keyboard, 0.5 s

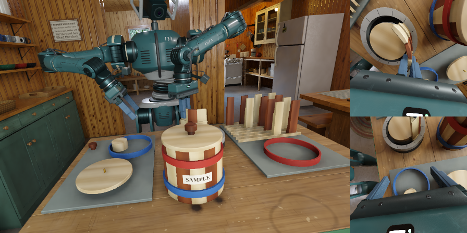R -174 201 699, 54 84 6, 11 0 -99, 110. L 20 219 670, 0 100 0, -71 0 -70, 8. Base. Camera 372, -2 32 95, 100 8 0

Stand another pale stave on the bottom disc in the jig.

L> z20
